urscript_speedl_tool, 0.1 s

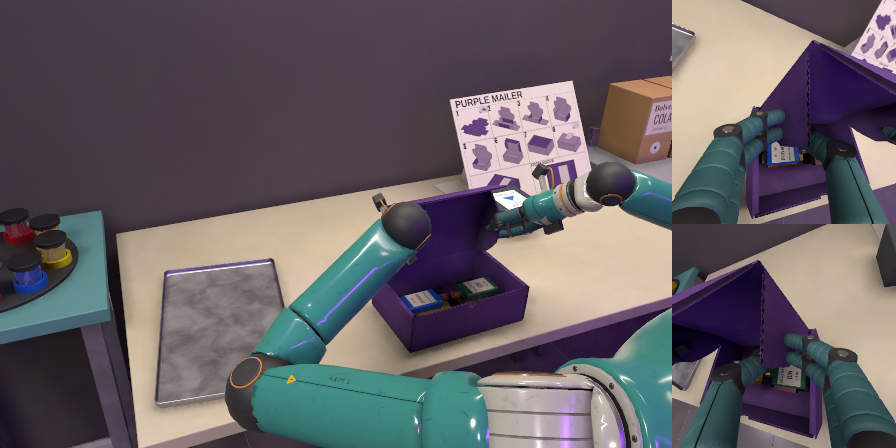R 307 550 987, -59 63 51, 80 36 47, 0, tips 0 -9 145, 12 8 145, -12 9 147. L 109 550 910, 5 63 78, 90 -36 23, 0, tips 0 9 146, 12 -7 146, -12 -8 147. Base. Camera 713, 0 48 88, 100 1 0

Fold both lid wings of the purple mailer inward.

speedl(in_tool([-0.103, 0.027, -0.001, 0.30, 0.39, -0.10]), a=5) # right
rq_move(255) # right
set_thumb([0.000, 0.000, 0.000]) # right
set_index([0.000, 0.000, 0.000]) # right
set_middle([0.000, 0.000, 0.000]) # right
speedl(in_tool([-0.105, -0.030, 0.000, -0.34, 0.37, 0.13]), a=5) # left
rq_move(254) # left
set_thumb([0.000, 0.000, 0.000]) # left
set_index([0.000, 0.000, 0.000]) # left
set_middle([0.000, 0.000, 0.000]) # left
set_base([0.000, 0.000, 0.00])
